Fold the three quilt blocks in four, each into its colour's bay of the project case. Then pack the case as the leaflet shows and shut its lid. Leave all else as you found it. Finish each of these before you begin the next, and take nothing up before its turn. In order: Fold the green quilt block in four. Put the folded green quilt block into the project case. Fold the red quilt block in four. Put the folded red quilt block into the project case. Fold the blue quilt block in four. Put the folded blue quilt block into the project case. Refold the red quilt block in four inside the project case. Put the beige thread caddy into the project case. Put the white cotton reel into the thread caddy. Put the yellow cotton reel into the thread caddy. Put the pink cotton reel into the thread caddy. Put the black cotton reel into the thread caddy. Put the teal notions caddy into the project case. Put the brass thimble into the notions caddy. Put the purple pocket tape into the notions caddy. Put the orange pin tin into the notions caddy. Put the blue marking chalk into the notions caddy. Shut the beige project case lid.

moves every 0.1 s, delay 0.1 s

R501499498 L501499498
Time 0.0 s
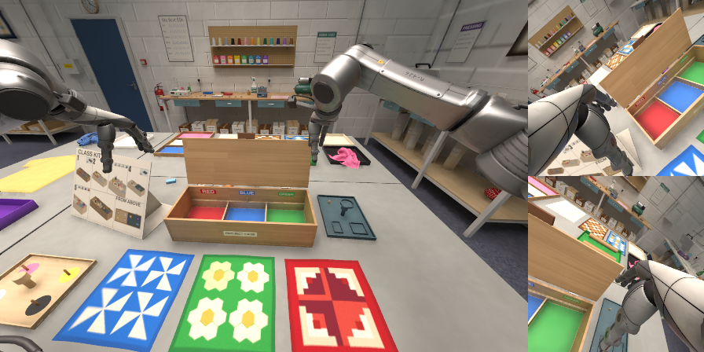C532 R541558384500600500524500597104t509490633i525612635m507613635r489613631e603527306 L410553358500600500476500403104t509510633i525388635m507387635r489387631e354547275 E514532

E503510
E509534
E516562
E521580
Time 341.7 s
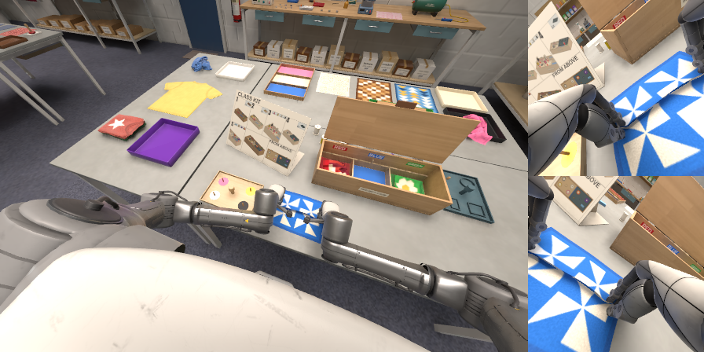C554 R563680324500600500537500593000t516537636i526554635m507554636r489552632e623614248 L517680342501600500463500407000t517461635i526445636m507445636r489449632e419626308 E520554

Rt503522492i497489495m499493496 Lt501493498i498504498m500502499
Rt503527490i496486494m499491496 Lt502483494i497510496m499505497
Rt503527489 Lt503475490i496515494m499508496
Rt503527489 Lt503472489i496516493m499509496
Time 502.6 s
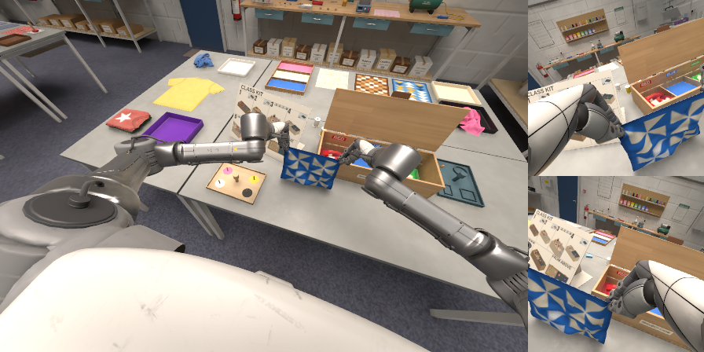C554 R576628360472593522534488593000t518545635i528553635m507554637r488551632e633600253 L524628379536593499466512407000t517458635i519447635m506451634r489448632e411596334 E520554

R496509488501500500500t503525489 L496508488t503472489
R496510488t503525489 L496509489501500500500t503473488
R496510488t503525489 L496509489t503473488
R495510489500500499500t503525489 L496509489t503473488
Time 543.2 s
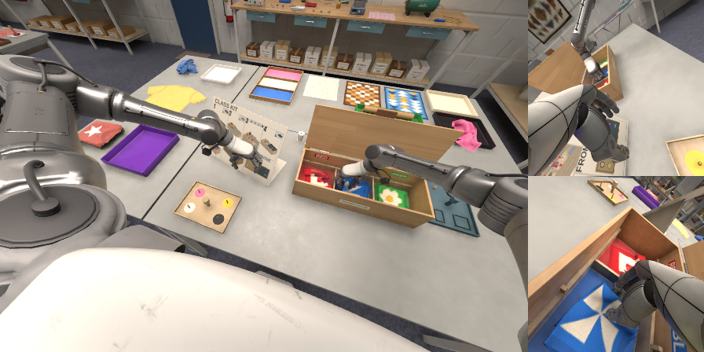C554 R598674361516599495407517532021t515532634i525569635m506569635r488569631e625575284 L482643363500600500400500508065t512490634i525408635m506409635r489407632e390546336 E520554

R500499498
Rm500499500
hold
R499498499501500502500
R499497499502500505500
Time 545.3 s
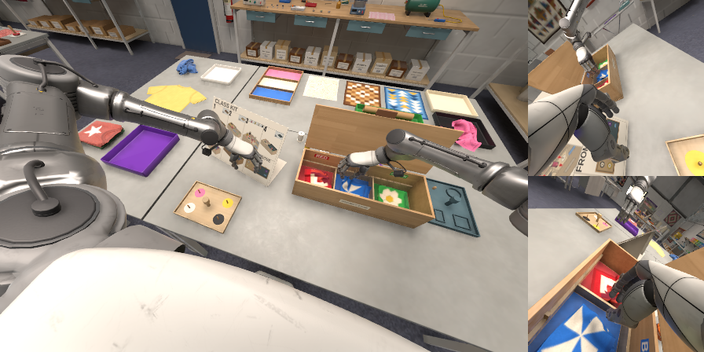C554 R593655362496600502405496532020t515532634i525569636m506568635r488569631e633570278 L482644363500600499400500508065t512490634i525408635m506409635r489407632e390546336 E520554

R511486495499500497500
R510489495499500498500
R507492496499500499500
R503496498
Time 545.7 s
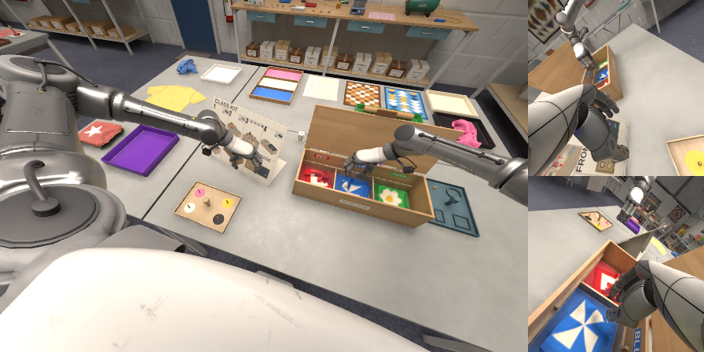C554 R598650361500600501405500532020t515532634i525569636m506568635r488569631e635565277 L482643363500600500400500508065t512490634i525408635m506409635r489407632e390546336 E520554

hold
hold
R503502499
R507506500
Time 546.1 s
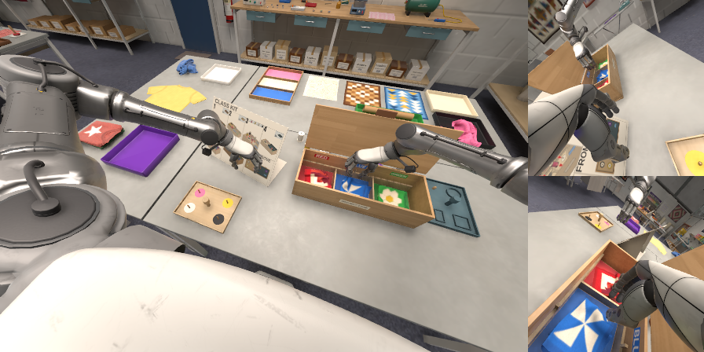C554 R598650361500600500405500532020t515532634i525569636m506568635r488569631e636564276 L482644363500600500400500508065t512490634i525408635m506409635r489407632e390546336 E520554

R510510501
R511513502
R511514502
R510514502
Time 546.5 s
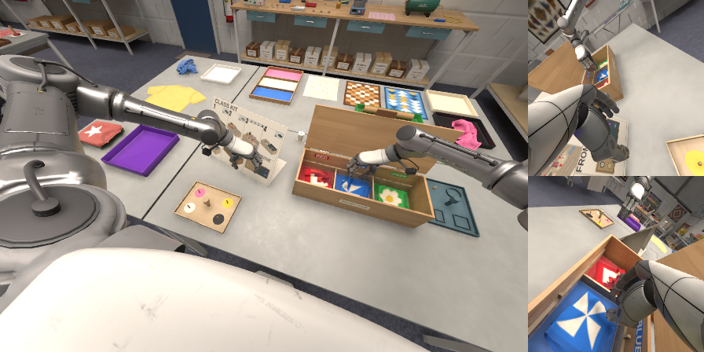C554 R603655362500600500405500532020t515532634i525569636m506568635r488569631e634568277 L482643363500600500400500508065t512490634i525408635m506409635r489407632e390546336 E520554

R507514502e489509510
R505514503
R504515504
R503516503
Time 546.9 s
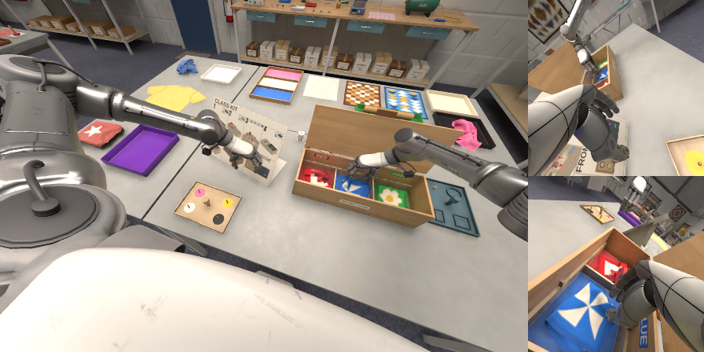C554 R606661364499600500405499532020t515532634i525569636m506568635r488569631e630572280 L482643363500600500400500508065t512490634i525408635m506409635r489407632e390546336 E520554

R502516503
R501515502
R499516501
R496516501
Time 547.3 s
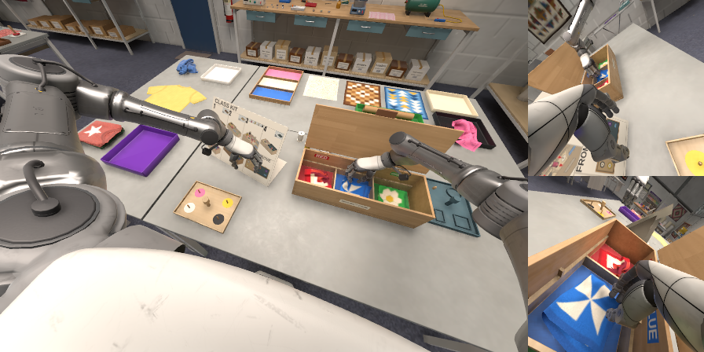C554 R606669365499600500405499532020t515532634i525569636m506568635r488569631e625578283 L482643363500600500400500508065t512490634i525408635m506409635r489407632e390546336 E520554

R493515502
R492514502
R493511501
R495508500
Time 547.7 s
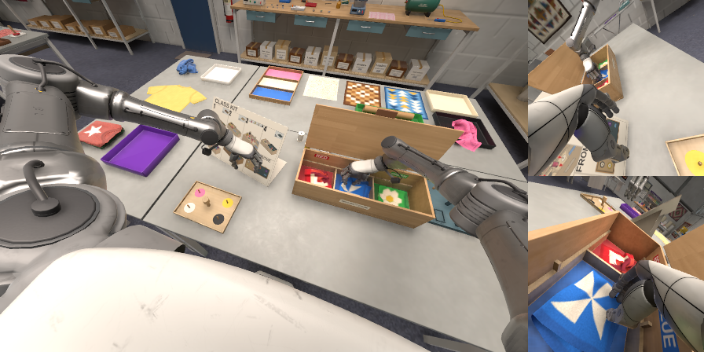C554 R604676367499600500405500532020t515532634i525568636m506568635r488569631e619583286 L482643363500600500400500508065t512490634i525408635m506409635r489407632e390546336 E520554

R498504498
R499503497m500502501
hold
Ri500501500
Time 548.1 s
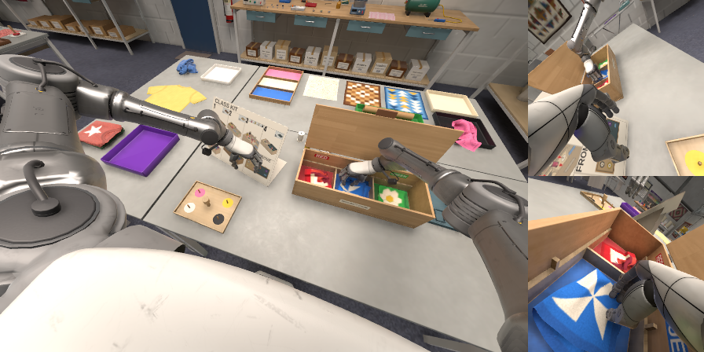C554 R603678367500600500405500532020t515532634i525568636m506569635r488569631e617585287 L482643363500600500400500508065t512490634i525408635m506409635r489407632e390546336 E520554

hold
Ri500501500
R499497498t500501500
R499490498
R500481498e509487499
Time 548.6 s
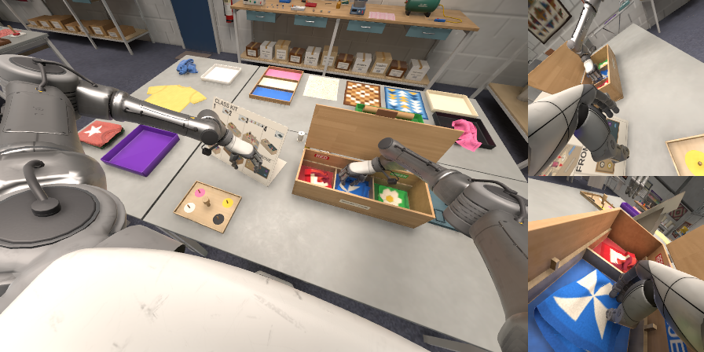C554 R603677367500600500405500532020t516533634i525569636m506569636r488569631e617584287 L482643363500600500400500508065t512490634i525408635m506409635r489407632e390546336 E520554

R501472497e514481497
R500466497e516479495
R500465494e517479493
R500465491500500500500t500499500
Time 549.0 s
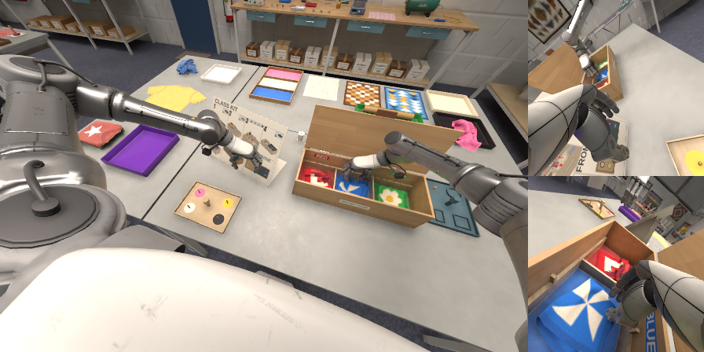C554 R603665366500600500405500532020t516533634i525569636m506569636r488569631e625577284 L482643363500600499400500508065t512490634i525408635m506409635r489407632e390546336 E520554

R500465487
R501466486
R501472487
R500480488
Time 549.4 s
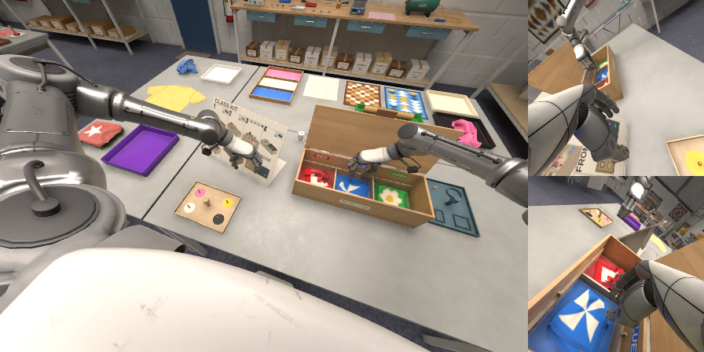C554 R603651362501600501405501532021t516532634i525569636m506569636r488569631e634566278 L482643363500600500400500508065t512490634i525408635m506409635r489407632e390546336 E520554

R500489493
R500495497
hold
hold
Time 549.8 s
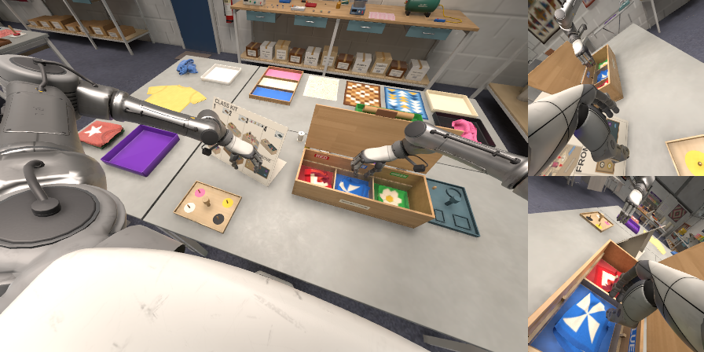C554 R603647359500600500405500532021t516532634i525569636m506569636r488569631e637563274 L482643363500600500400500508065t512490634i525408635m506409635r489407632e390546336 E520554

R500495497499502501500t500499500i500501500m500501500r500502500e499496503 L510497496500496500500t500498500i500502500m500502500r500501500
R501491495499505501500t499495500i500505500m500505500r500505500 L520494493500491500500t501495500i500505500m500505500r500505500
R503487493499508501500t499493500i500507500m500507500r500508500 L529491489500487500500t501492500i500508500m500508500r500508500
R503485490498510501500i500506500 L535490488501484500500t502490500i500510500m500510500r500510500
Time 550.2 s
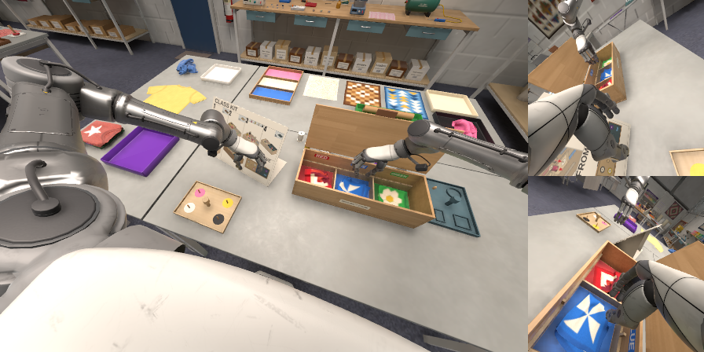C554 R603645358499600499407500537027t515529634i525572636m506572636r488573631e639560273 L488642362499600499400499500059t512487634i525412635m506412635r489411632e391547337 E520554

R503484489498511501500 L537491489501483500500t500497500i500502500m500501500
R502485489498511501500 L536492492501483499500t501482497i499510499m500505499r500506500
R502486488498510501500 L536493494501483499500t500500499i500502500m500502500r500502500
R502487488498510502500 L535494496501482499500t500499500i500503500m500505500r500502500
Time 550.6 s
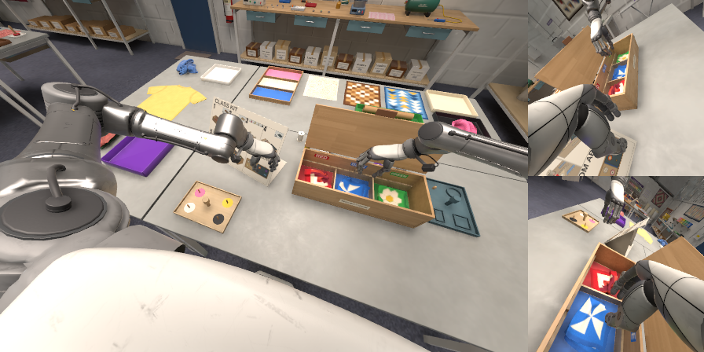C554 R604639354498600496414500551035t514525634i525577636m506576636r488577631e643554268 L503638358499600499403499475036t515473633i524422635m506419635r489420632e395560339 E520554

R502488487498510502500 L534495497501482499500t500493499i500505499m500502500
R502488487498510502500 L533497498501483499500t502475494i499514497m500506498
R503489485497512503500e506487488 L533498501501484500500t500502501i500499501m500500501
R503491484496513505500e506489487 L533499503501484500500m500499501
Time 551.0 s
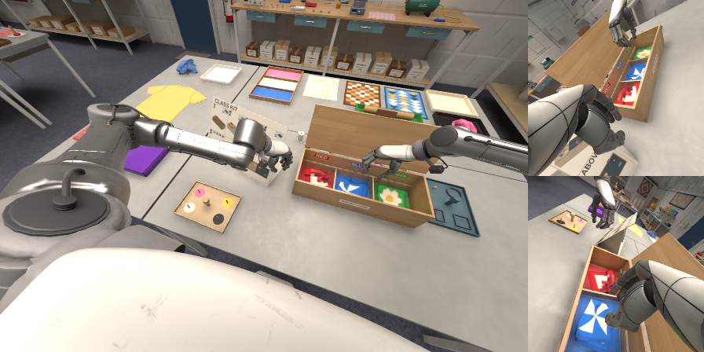C554 R605634349494600494423500564035t514525634i525577636m506576636r488577631e647549261 L518637358500600499413500451017t517461631i524431633m506425634r489421632e405574342 E520554

R503491483496514507500e507492484 L534500506501485500500
R504491480495515508500e507491481 L535502508501485500500
R504490478495515507500e507490481 L537501511501485500500
R503492478495514507500e506491480 L536502513501485500500
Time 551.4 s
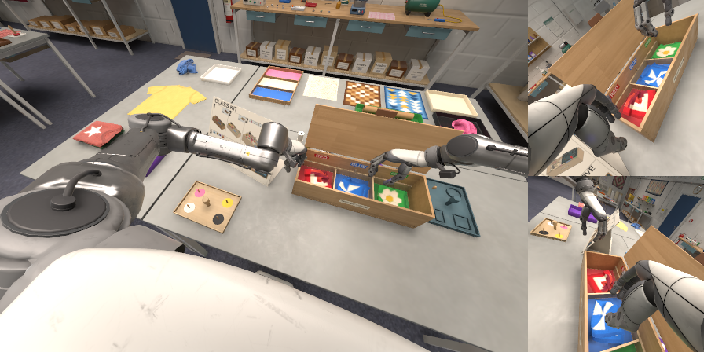C554 R607630341482598490439498579035t514525634i525577636m506576636r488577631e650543253 L533637361500600500426500433037t514476634i524423636m506422635r489421632e422583345 E520554

R503493478495514508500 L535502514501485500500
R503493479495514508500 L532502514500485500500
R502494480495514507500 L528502514501485500500e541505501
R501495480496515507500 L524502514501485500500
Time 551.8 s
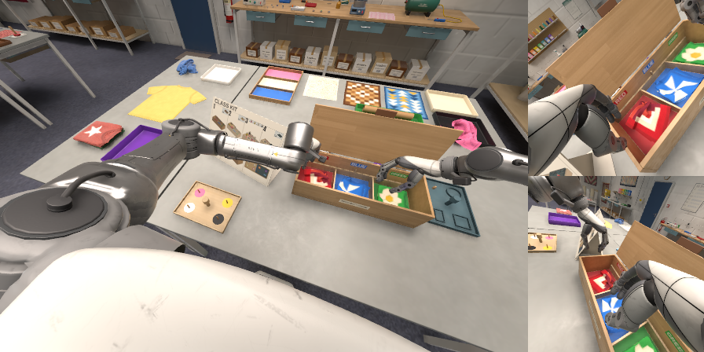C554 R608627333469594488458498591035t514525634i525577636m506576636r488577631e652538243 L548638367500600499443499418037t514476634i524423636m506422635r489421632e441588347 E520554

R500496482496515508500 L518503514501487500500
R499498484497514508500 L513504513501489500500
R499500486498514508500 L509507512502491499500
R500500486499514509500 L508510511503494499500
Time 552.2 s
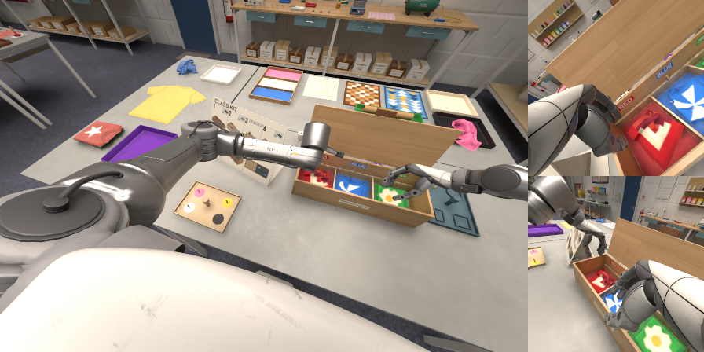C554 R608626326456589491479499598035t514525634i525577636m506576636r488577631e654535234 L556640374500600500459500409037t514476634i524423636m506422635r489421632e454590346 E520554

R499500486500514510500 L507514509502496499500
R498500486500514510500 L506518509502496499500
R498500488500514509500 L505522508502495499500
R498500489500513509500 L504524507503495499500
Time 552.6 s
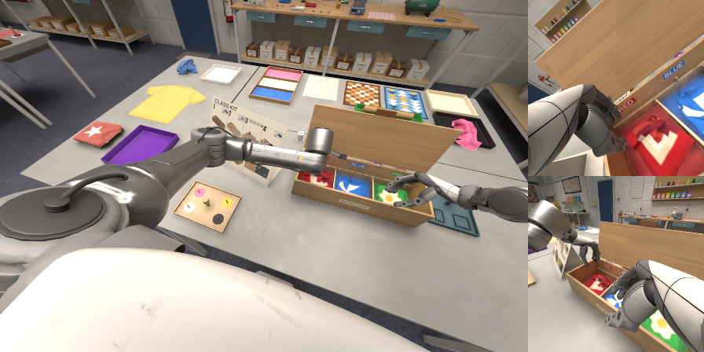C554 R608626321443582502500498600035t514525634i525577636m506576636r488577631e654533227 L559647378501600503466503406037t514476634i524423636m506422635r489421632e459593344 E520554

R497500490500513510500 L503526506503496499500e512511491
R497501490500514509500 L503527505502496499500e512510491
R497500492500512507500 L501522503502496499500e510509492
R497499495500508505500 L500517501502497499500
